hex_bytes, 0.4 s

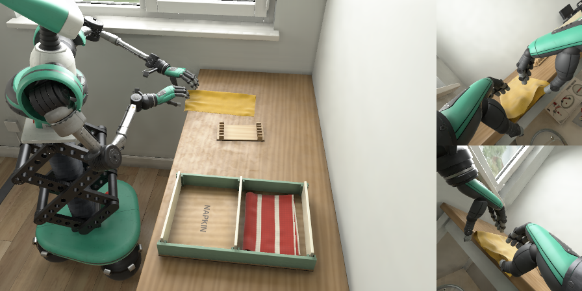R -165 942 1404, 68 66 32, 60 -75 28, 40, tips 15 19 125, 21 74 126, 4 75 125, -12 75 121, -28 77 109. L -146 943 1484, 52 81 -26, -73 58 36, 86, tips 15 4 124, 21 -98 125, 4 -97 125, -13 -98 121, -27 -96 106. Base. Camera 975, 0 66 75, 100 0 0

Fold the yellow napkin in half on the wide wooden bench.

7BC85B8B880080080093F8008008008008008008008008008008008008008008008008008008008008001A8800800800800800800800800800800800800800800800800800800
